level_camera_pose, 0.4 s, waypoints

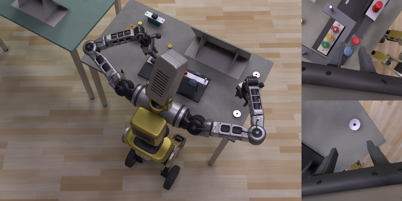R 517 1623 802, 0 100 0, 50 0 -86, 66. L 12 1559 1083, 43 90 -7, -12 -2 -99, 32. Base. Camera 1826, -1 90 44, 100 1 0
R629906451500600500550500414066 L503890521543590493488498401032 B500500500

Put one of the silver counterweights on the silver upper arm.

R634944449500600500552500415066 L471888543500600500499500400032
